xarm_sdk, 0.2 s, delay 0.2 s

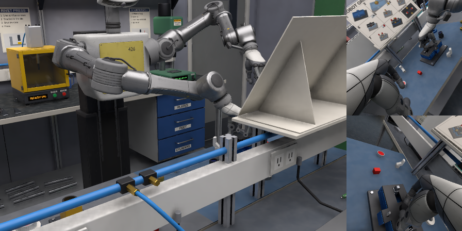R 674 143 68, 0 -2 -100, 73 68 -1, 4, tips 18 37 122, 18 67 122, 7 49 68, -11 47 60. L 500 419 213, 0 0 -100, -94 34 0, 12, tips 16 -31 122, 18 -71 123, 7 -47 80, -11 -43 71. Camera 1452 -762 501, -76 59 -27, 62 79 -2
right.set_servo_cartesian([674.0, 142.8, 68.3, -179.4, 0.7, 133.0])
right.set_gripper_position(34)
right.move_thumb(17.6, 37.4, 121.7)
right.move_index(18.4, 66.7, 122.3)
right.move_middle(7.0, 48.8, 67.5)
right.move_ring(-11.0, 47.1, 60.0)
left.set_servo_cartesian([500.1, 418.6, 213.3, -179.9, 0.0, -110.1])
left.set_gripper_position(99)
left.move_thumb(16.4, -30.9, 122.4)
left.move_index(17.7, -71.4, 123.5)
left.move_middle(6.6, -46.8, 80.1)
left.move_ring(-10.7, -43.1, 70.8)

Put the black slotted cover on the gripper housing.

right.set_servo_cartesian([673.6, 142.7, 67.7, -179.2, 0.7, 133.0])
right.set_gripper_position(92)
right.move_thumb(16.3, 30.7, 121.5)
right.move_index(17.5, 73.7, 122.8)
right.move_middle(7.1, 48.6, 68.1)
right.move_ring(-11.0, 47.2, 60.0)
left.set_servo_cartesian([500.8, 418.6, 213.1, -179.9, 0.0, -110.1])
left.set_gripper_position(98)
left.move_thumb(16.5, -30.5, 122.3)
left.move_index(17.5, -71.3, 123.5)
left.move_middle(6.2, -47.4, 80.0)
left.move_ring(-10.8, -43.1, 70.4)
